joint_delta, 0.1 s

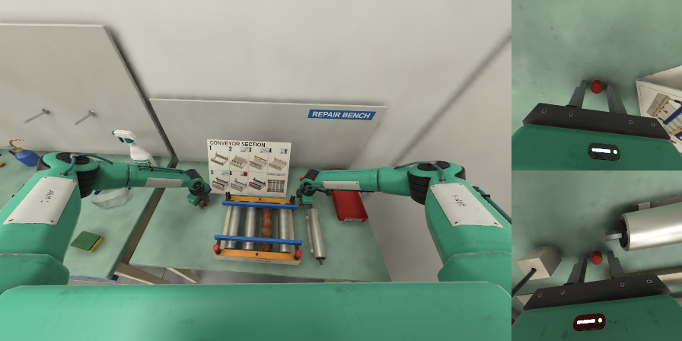R joints 70 35 -115 79 -103 52 -34, 584 -248 879, 0 0 -100, -100 7 0, 40. L joints 75 34 -124 77 84 -46 106, 590 268 879, 1 -1 -100, 83 -56 1, 40. Torso joints 887. Base. Camera 135 -1 1674, 65 -1 -76, -1 -100 0

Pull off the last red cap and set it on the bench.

R521517502537497518514500 L524515500535496485512500 B500500500
